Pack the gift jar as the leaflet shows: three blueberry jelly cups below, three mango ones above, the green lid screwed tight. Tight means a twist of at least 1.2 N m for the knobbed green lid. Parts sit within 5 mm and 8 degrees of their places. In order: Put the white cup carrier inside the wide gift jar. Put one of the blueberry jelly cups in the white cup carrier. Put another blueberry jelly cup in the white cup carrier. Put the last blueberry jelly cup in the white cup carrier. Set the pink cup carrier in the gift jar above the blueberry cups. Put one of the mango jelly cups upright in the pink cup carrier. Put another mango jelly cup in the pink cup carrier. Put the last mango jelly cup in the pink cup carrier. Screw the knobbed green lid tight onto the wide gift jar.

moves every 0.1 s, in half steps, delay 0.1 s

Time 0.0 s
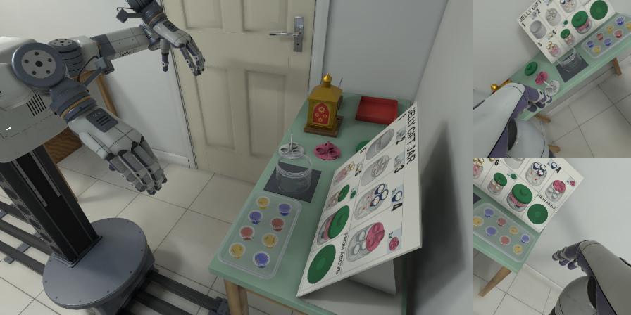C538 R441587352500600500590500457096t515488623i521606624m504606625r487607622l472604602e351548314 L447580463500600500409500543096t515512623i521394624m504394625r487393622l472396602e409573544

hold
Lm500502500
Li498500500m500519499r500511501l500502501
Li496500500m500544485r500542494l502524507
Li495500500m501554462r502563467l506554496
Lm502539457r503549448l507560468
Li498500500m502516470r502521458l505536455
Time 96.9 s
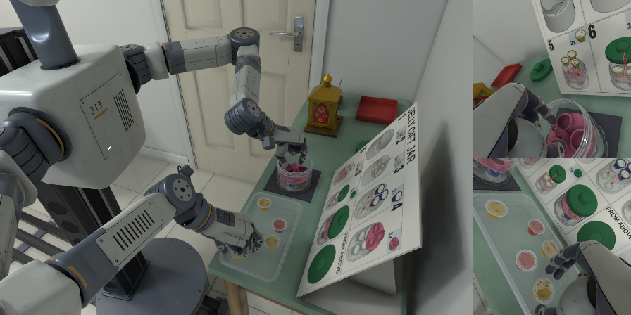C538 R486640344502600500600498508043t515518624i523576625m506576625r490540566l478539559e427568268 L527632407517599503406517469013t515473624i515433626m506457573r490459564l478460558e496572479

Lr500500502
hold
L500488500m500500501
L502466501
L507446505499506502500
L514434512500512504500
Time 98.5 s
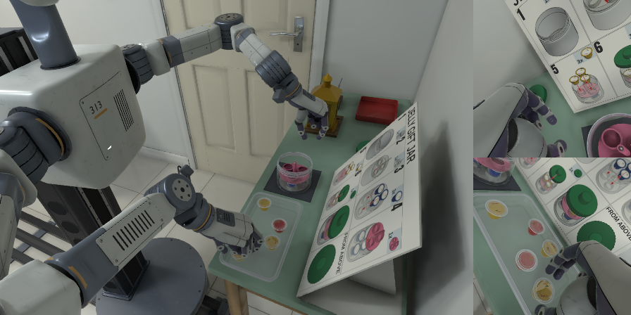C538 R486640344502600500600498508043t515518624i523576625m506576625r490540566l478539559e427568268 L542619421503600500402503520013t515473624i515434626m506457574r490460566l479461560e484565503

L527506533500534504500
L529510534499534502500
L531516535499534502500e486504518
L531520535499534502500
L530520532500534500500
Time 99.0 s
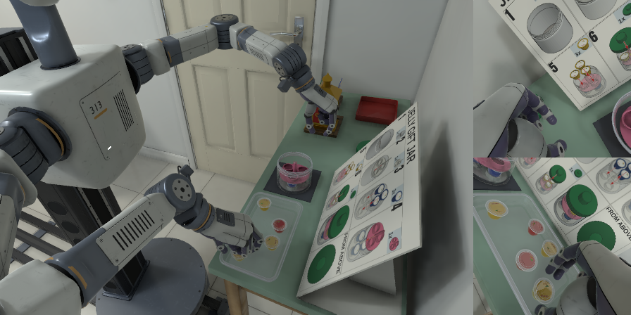C538 R486640344502600500600498508043t515518624i523576625m506576625r490540566l478539559e427568268 L550621429500600500412500547013t515473624i515434626m506457574r490460566l479461560e481567508

L527520533500534500500
L525520532500534500500
L527520533501534498500
L527520533501534498500
L530520532498534499500
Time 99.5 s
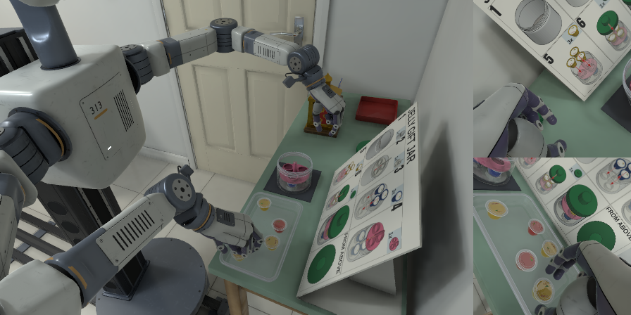C538 R486640344502600500600498508043t515518624i523576625m506576625r490540566l478539559e427568268 L556626437500600500429500570013t515473624i515434626m506457574r490460566l479461560e480571510

L529518529498534499500
L527518529500532500500
L520514524501526498500
L515512517500518500500
L509508510500512500500
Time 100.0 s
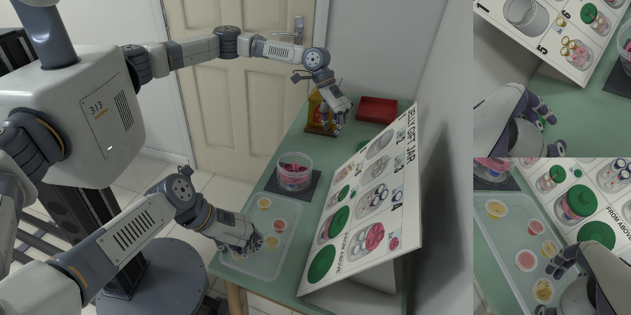C538 R486640344502600500600498508043t515518624i523576625m506576625r490540566l478539559e427568268 L562630443500600499448500585013t515473624i515434626m506457574r490460566l479461560e482576507

hold
hold
hold
R500502500500496500500
R500504500500492500500
R502504501500486500500
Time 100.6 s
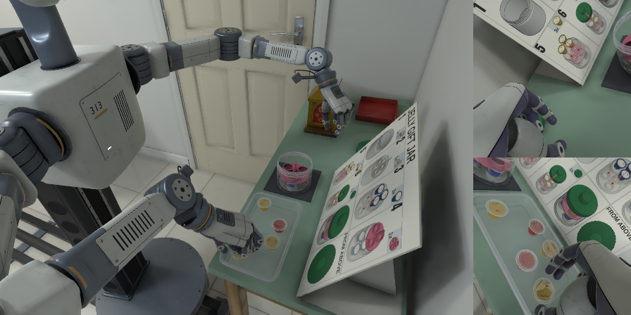C538 R486640344502600500599498510043t515518624i523576625m506576625r490540566l478539559e427568268 L563631444500600500450500586013t515473624i515434626m506457574r490460566l479461560e482576506

R502506501500484500500
R503508499500484500500
R501508498500484500500
R500510500500488500500
R499510502
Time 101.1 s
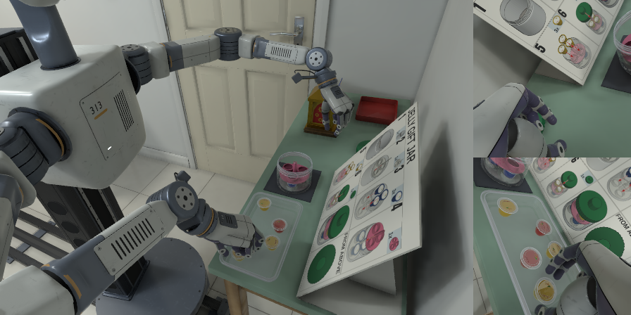C538 R486642344502600500597498523043t515518624i523576625m506576625r490540566l478539559e425568267 L563631444500600500450500586013t515473624i515434626m506457574r490460566l479461560e482576506

R499508502500498500500
hold
hold
hold
R498502499t500505500i500495500m500495500
R498504499
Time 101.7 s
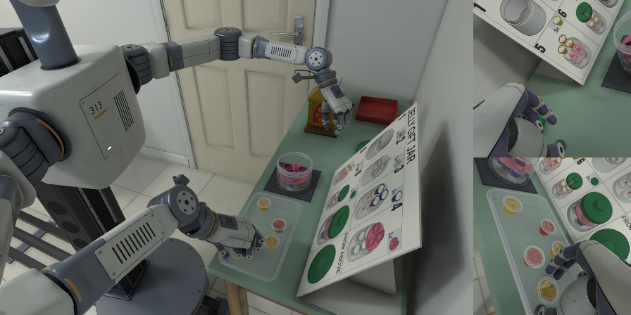C538 R486643344502600500597498525041t515519624i523575625m506575625r490540566l478539559e425569267 L563631444500600500450500586013t515473624i515434626m506457574r490460566l479461560e482576506

Rt500505500i500495500m500496500
Rt500504500i500499500r500500499
Rt500504499i500499500m500498499r500500497l501500498
Rt500505499i500498500m500497499
Rm500496499r500500497l501500497
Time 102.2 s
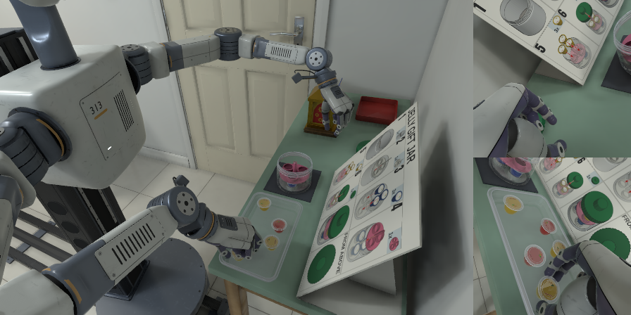C538 R486643344502600500597498525033t515523624i524571625m506571625r490540564l479540558e425569267 L563631444500600500450500586013t515473624i515434626m506457574r490460566l479461560e482576506

Rr500500497
Rl500500498
Rr500501498l500501498
hold
R500490500
R500474500
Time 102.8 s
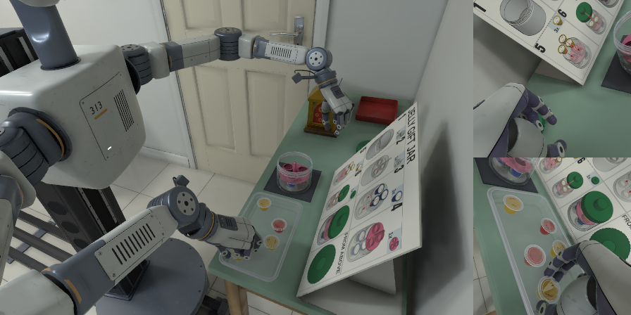C538 R486643344502600500597498525032t515523624i524570625m506571625r490541560l479541554e425569267 L563631444500600500450500586013t515473624i515434626m506457574r490460566l479461560e482576506

R500454500m500498500
R499436502
R503428508l500500501e495456502
R511430515t500503499 Le500494500
R520434524500498500500
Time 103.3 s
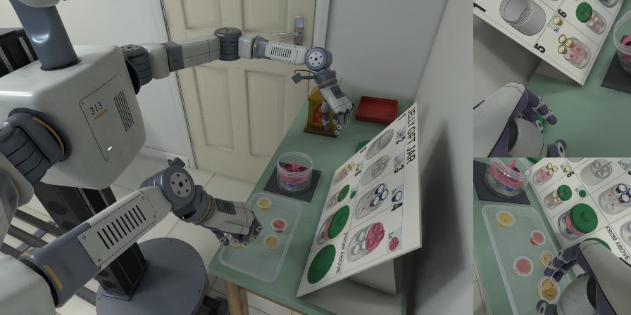C538 R487628346502600500597498525032t515523624i524570625m506571626r490541560l479541555e423560267 L563631444500600500450500586013t515473624i515434626m506457574r490460566l479461560e482576506

R526440531t500502500i500499500r500500501l500499501
R531456539t500504500m500497499
R540474549
R544490560t500505499i500498499m500497499r499501499l500500499
R545498562t500503499
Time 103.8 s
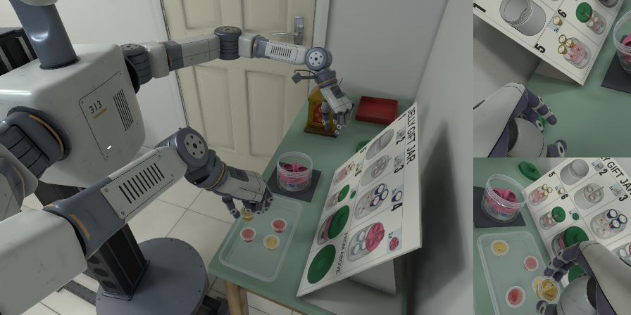C538 R495619356502600500597498525032t515523624i524570625m506571625r490541561l478540556e436553275 L563631444500600500450500586013t515473624i515434626m506457574r490460566l479461560e482575506

R544502560i500499500m500498500r499500500l501500500
R544500560t500501500r500499501l501500501
R545500558
R545500558r500500501
R545500558r500500501l500500501e548494557
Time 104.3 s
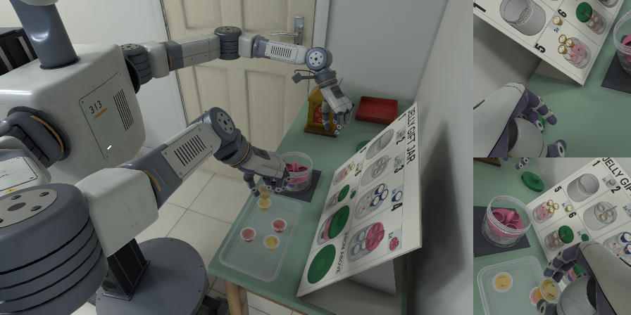C538 R506619371502600500597498525030t515524624i524569625m507570626r490541562l479540556e451553288 L563631444500600500450500586013t515473624i515434626m506457574r490460566l479461560e483575506

R543498559t500501500r500500501
R543498559r500500501l500500501
R544496560r500500501
R547500559r500500501l501500501
R546500561r500500501
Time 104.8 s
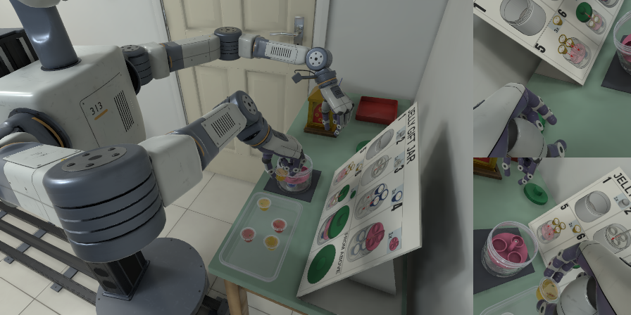C538 R518619385502600500597498525031t515524624i524569625m506570626r490541563l479540557e462553303 L563631444500600500450500586013t515473624i515434626m506457574r490460566l479461560e482576506

R546502561r500500501
R544502560l500500501
R545502558
R544502560r500500501
R537510552t500501500
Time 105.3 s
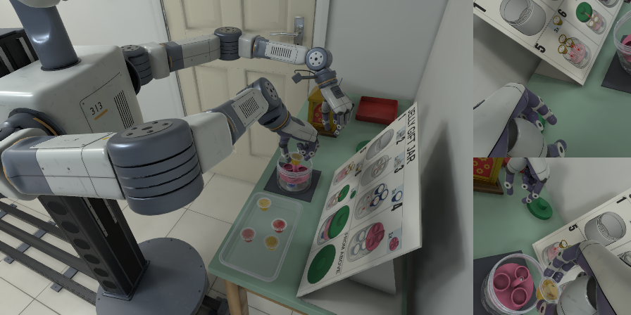C538 R529619400502600500597498525031t515524624i524569625m506570626r490541564l479540558e470555319 L563631444500600500450500586013t515473624i515434626m506457574r490460566l479461560e482576506

R527524539
R518534525
R509534510 L500500500
R504524502
R501512498
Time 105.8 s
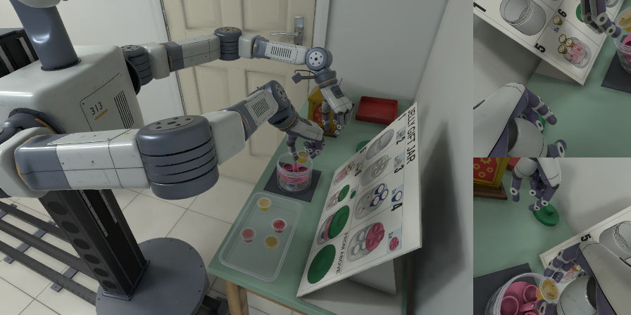C538 R533626406502600500597498525031t515524624i524569625m506570626r490541565l479540559e472560326 L563631444500600500450500586013t515473624i515434626m506457574r490460566l479461560e482576506

hold
hold
R500500500
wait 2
R499500502500500496500
R499498502502500490500
R499498502502500484500
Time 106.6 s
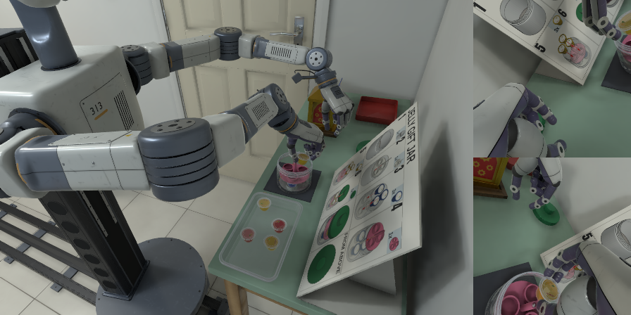C538 R533626406504600500597496526031t515524624i524569625m506570626r490541565l479540559e472560325 L563631444500600500450500586013t515473624i515434626m506457574r490460566l479461560e482576506

R499498502503500482500
R499498502503500482500
R499500502502500484500
R497500501502500486500
R497500501502500490500
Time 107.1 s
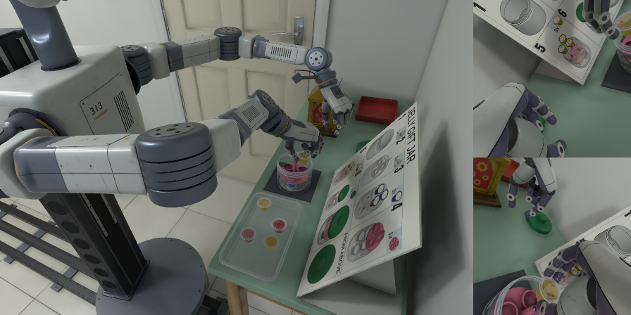C538 R534626407519598503595481525031t515524624i524569625m506570626r490541565l479540559e472561323 L563631444500600500450500586013t515473624i515434626m506457574r490460566l479461560e482576506

R500498500500500494500
hold
R500500500
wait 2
Rt500501500
Rt499500500m500499500
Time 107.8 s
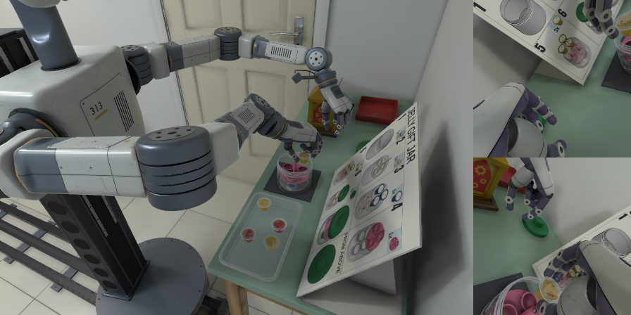C538 R534626407522597503594478525031t515524624i524569625m506570626r490541565l479540559e472561323 L563631444500600500450500586013t515473624i515434626m506457574r490460566l479461560e482576506

Rt500498500i500502500m500502500
Rt500495500i500505500m500505500
Rt500489500i500511500m500511500
Rt500490500i500511500m500511500r500500501l500500501
hold
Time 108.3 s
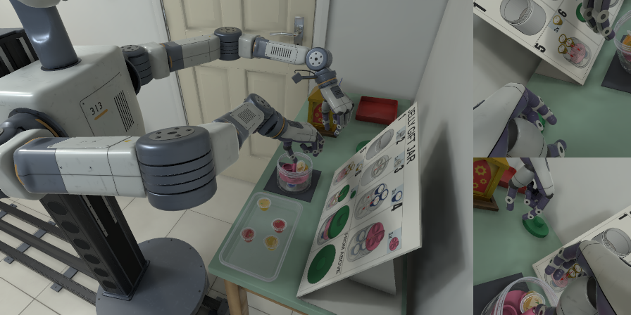C538 R534626407522597503594478525050t515514624i524579626m507580626r490541565l478540559e472561323 L563631444500600500450500586013t515473624i515434626m506457574r490460566l479461560e482576506

hold
hold
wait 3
R504500502501500503500
R507500503500498506500
R510500502499498508500
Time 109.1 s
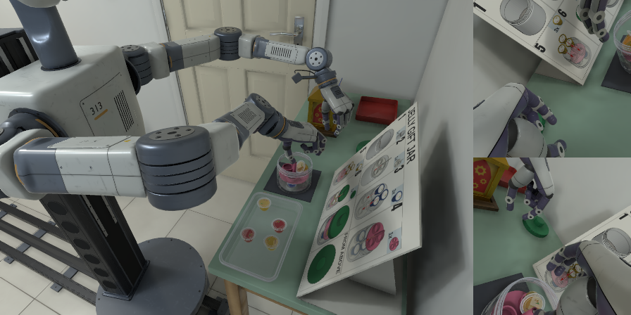C538 R534626407520598503594479525056t515512624i524582625m507583626r490541566l478540559e472561323 L563631444500600500450500586013t515473624i515434626m506457574r490460566l479461560e482576506

R513500501498498510500m500499500
R514500504498498510500
R514500504498498510500
R514502504498500510500e502492516
R512502503499500513500
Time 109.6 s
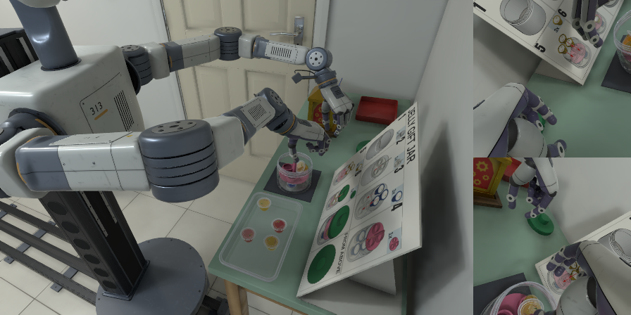C538 R537626407512599502596488527056t515512624i524582625m507582626r490541566l478540559e472560326 L563631444500600500450500586013t515473624i515434626m506457574r490460566l479461560e482576506

R511504505499498513500
R514504504500498511500
R512508503499498508500
R509510504499498508500
R505514504
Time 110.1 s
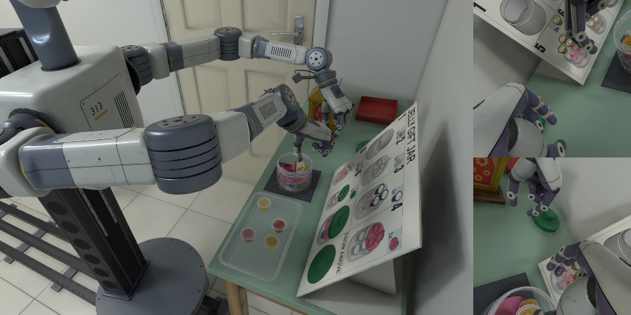C538 R539628408503600501596497529056t515512624i524582625m507582626r490541566l478540559e473561330 L563631444500600500450500586013t515473624i515434626m506457574r490460566l479461560e482576506

R504512502499500502500
hold
R501504498
R500502500
hold
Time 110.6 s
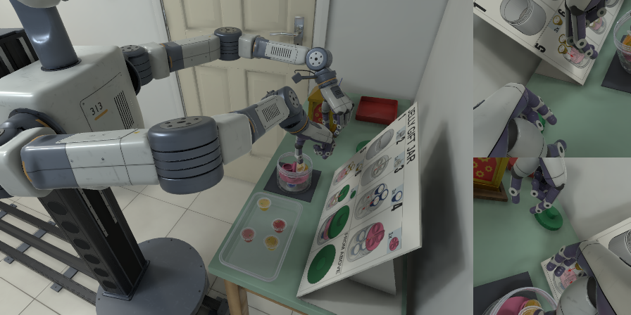C538 R540629409502600501596498529056t515512624i524582625m507582626r490541566l478540559e474562331 L563631444500600500450500586013t515473624i515434626m506457574r490460566l479461560e482576506

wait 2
R502502501
R504502500
R506504500
R508504501
R507502503
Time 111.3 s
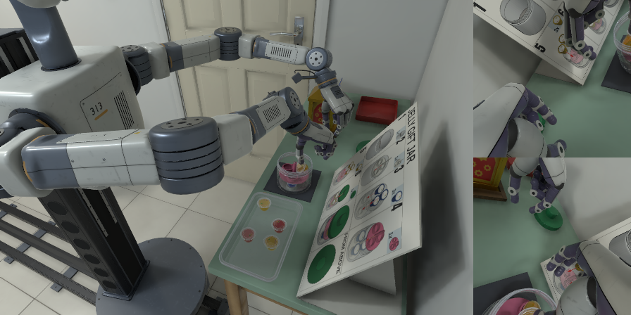C538 R541630409502600501596498529056t515511624i524582625m507582626r490541566l478540559e474563332 L563631444500600500450500586013t515473624i515434626m506457574r490460566l479461560e482576506

R507502503
R507500503
R508502501
R508502501
R510504502t501501500
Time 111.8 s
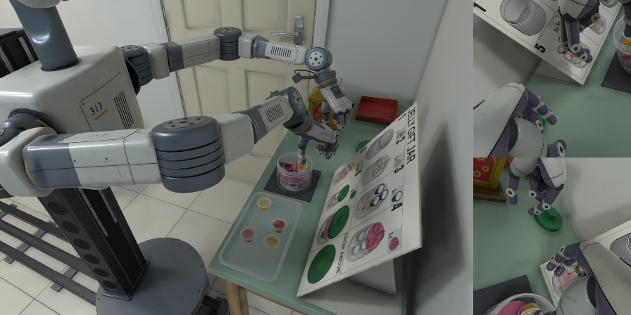C538 R543630409502600501596498529057t515510624i524582625m507582626r490541566l478540559e474564333 L563631444500600500450500586013t515473624i515434626m506457574r490460566l479461560e482576506

R509504504
R507502503e503516503
R506502502t500502500
R504504500e503520499
hold
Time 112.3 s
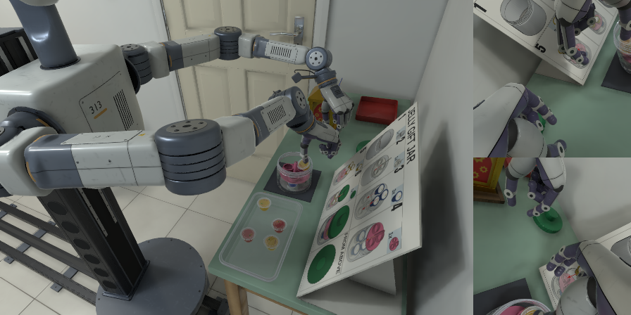C538 R544630410502600501596498529057t515511624i524582625m507582626r490541566l478540559e474566334 L563631444500600500450500586013t515473624i515434626m506457574r490460566l479461560e482575506

hold
hold
R500502500t500502500
hold
hold
hold
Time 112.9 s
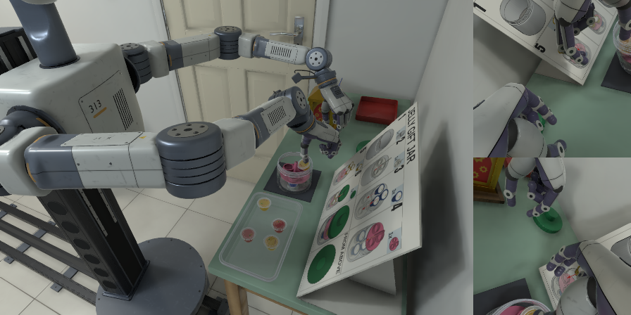C538 R544630410502600501596498529056t515511624i524582625m507582626r490541566l478540559e475567334 L563631444500600500450500586013t515473624i515434626m506457574r490460566l479461560e482575506

Rt500502501
hold
R503504499t500502500
R503502499
R504502500
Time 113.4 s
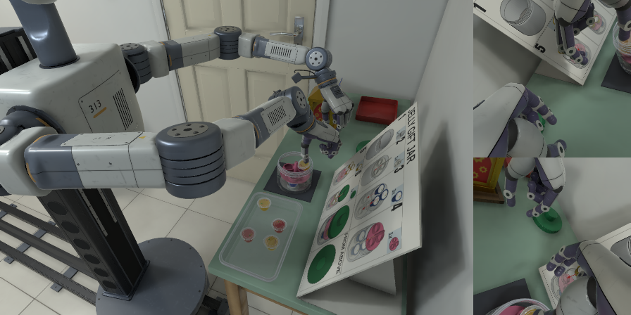C538 R544630410502600501596498529056t515511625i524582625m507582626r490541566l478540559e474567334 L563631444500600500450500586013t515473624i515434626m506457574r490460566l479461560e482575506

R504500502
R506500502e501512503
R504502502e502520501
R502504501
R501506498
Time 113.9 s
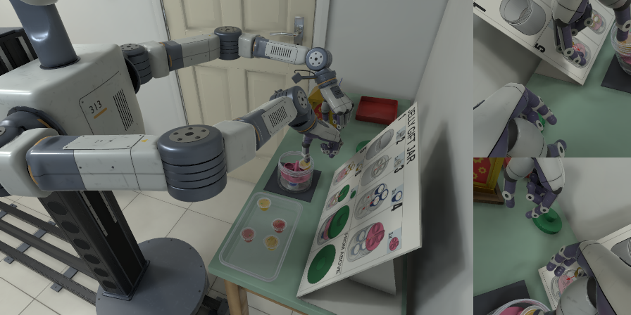C538 R545630410502600501596498529056t515511624i524582625m507582626r490541566l478540559e475569334 L563630444500600500450500586013t515473624i515434626m506457574r490460566l479461560e482575506

R500508500
R500510500
hold
R501510498
R503502499
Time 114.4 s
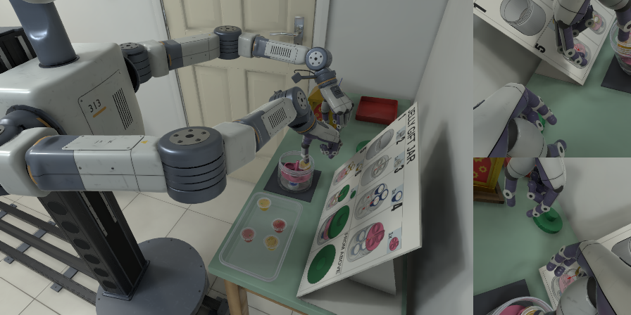C538 R545630410502600501596498529057t515511624i524582625m507582626r490541566l478540559e475570334 L563631444500600500450500586013t515473624i515434626m506457574r490460566l479461560e482575506

Rt500503500
hold
hold
Rt501504500
hold
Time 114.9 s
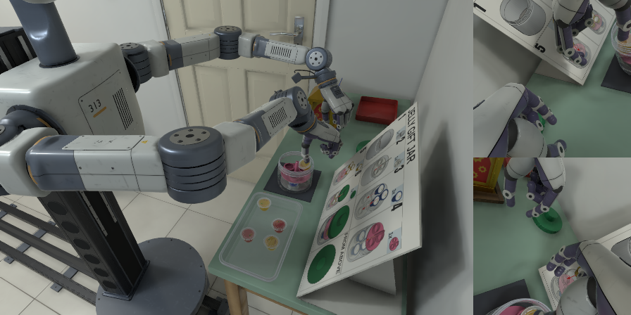C538 R545630410502600501596498529056t515511624i524582625m507582626r490541566l478540559e475569334 L563631444500600500450500586013t515473624i515434626m506457574r490460566l479461560e482575506

hold
R502502501
hold
R500500500
hold
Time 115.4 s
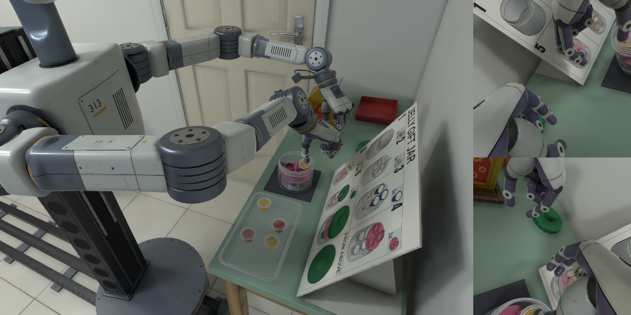C538 R545630410502600501596498529055t515512624i524582625m507582626r490541566l478540559e475569334 L563631444500600500450500586013t515473624i515434626m506457574r490460566l479461560e482575506

hold
R500498500
Rt500502501
R500498500t500501501
R500498500
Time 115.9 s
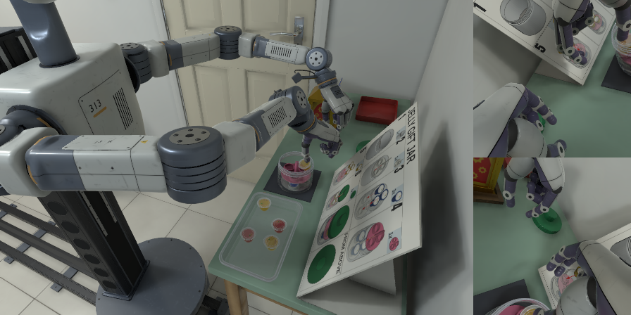C538 R544629410502600501596498529054t515513625i524582625m507582626r490541566l478540559e475569333 L563631444500600500450500586013t515473624i515434626m506457574r490460566l479461560e482575506

R500498500
R500496500t500500499
R500494500t500499499
R498496499
R494498498t500498500
